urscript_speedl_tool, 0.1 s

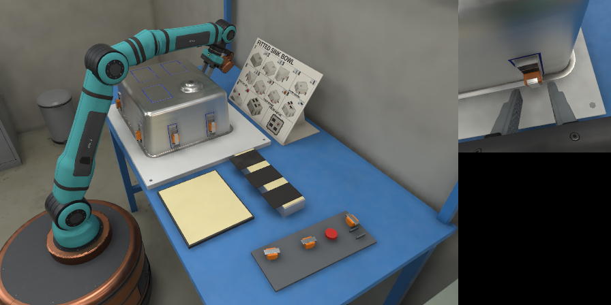R -119 715 1435, -44 86 -26, -50 0 86, 37. Base. Camera 794, 0 63 78, 100 0 0

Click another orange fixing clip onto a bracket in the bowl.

speedl(in_tool([0.014, -0.025, -0.057, -0.08, -0.11, 0.07]), a=5)
rq_move(177)
set_base([0.000, 0.000, 0.00])
